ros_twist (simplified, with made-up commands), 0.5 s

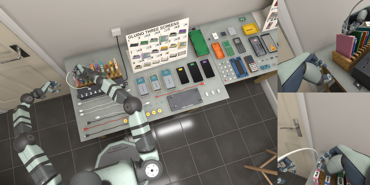R 704 77 177, 3 76 -65, 100 -8 -5, 0, tips 11 31 104, 15 49 105, 6 38 52, -9 36 47. L 670 208 94, -14 -65 -74, -98 21 0, 13, tips 12 -22 104, 13 -57 106, 5 -36 62, -8 -34 56. Base. Camera 200 -170 1253, 25 -9 -96, -28 -96 2

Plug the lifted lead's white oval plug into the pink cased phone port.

right_twist: {linear: {x: 0.001, y: 0.000, z: 0.004}, angular: {x: 0.00, y: 0.00, z: 0.00}}
right_gripper: {position: 0.000}
right_thumb: {thumb_x: 0.002, thumb_y: -0.001, thumb_z: 0.001}
right_index: {index_x: 0.000, index_y: 0.000, index_z: 0.000}
right_middle: {middle_x: 0.000, middle_y: 0.000, middle_z: 0.000}
right_ring: {ring_x: 0.000, ring_y: 0.000, ring_z: 0.000}
left_twist: {linear: {x: 0.000, y: 0.000, z: 0.000}, angular: {x: 0.00, y: 0.00, z: 0.00}}
left_gripper: {position: 0.013}
left_thumb: {thumb_x: 0.000, thumb_y: 0.000, thumb_z: 0.000}
left_index: {index_x: 0.000, index_y: 0.000, index_z: 0.000}
left_middle: {middle_x: 0.000, middle_y: 0.000, middle_z: 0.000}
left_ring: {ring_x: 0.000, ring_y: 0.000, ring_z: 0.000}
cmd_vel: {linear: {x: 0.000, y: 0.000}, angular: {z: 0.000}}
